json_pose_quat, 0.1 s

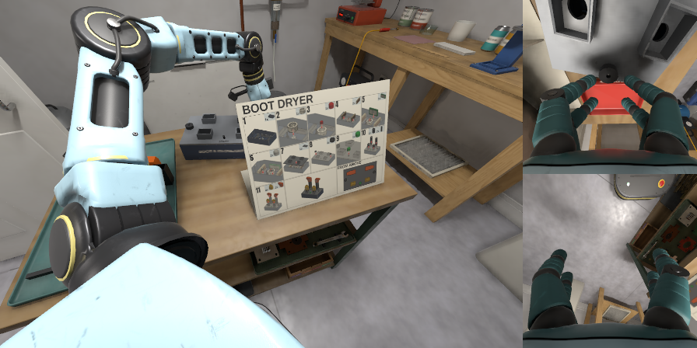R 381 -260 184, 0 0 -100, 0 100 0, 112, tips 19 -66 131, 19 66 131, -19 66 131, -19 -66 131. L 556 437 113, 21 -14 -97, 54 84 0, 36, tips 19 27 131, 19 -26 131, -19 -26 131, -19 25 131. Base. Head 42 48. Camera 111 53 473, 49 45 -75, 67 -74 0
{"right": {"position": [0.381, -0.260, 0.184], "rotation": [0.001, -0.001, -1.000, -0.001], "gripper": 0.112, "thumb": [0.019, -0.066, 0.131], "index": [0.019, 0.066, 0.131], "middle": [-0.019, 0.066, 0.131], "ring": [-0.019, -0.066, 0.131]}, "left": {"position": [0.556, 0.437, 0.113], "rotation": [0.123, 0.281, 0.951, -0.037], "gripper": 0.036, "thumb": [0.019, 0.027, 0.131], "index": [0.019, -0.026, 0.131], "middle": [-0.019, -0.026, 0.131], "ring": [-0.019, 0.025, 0.131]}, "base": [0.000, 0.000, 0.000], "head": [0.734, 0.839]}

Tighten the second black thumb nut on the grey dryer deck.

{"left": {"position": [0.558, 0.440, 0.113], "rotation": [0.128, 0.172, 0.977, -0.020], "thumb": [0.019, 0.026, 0.131], "ring": [-0.019, 0.026, 0.131]}}
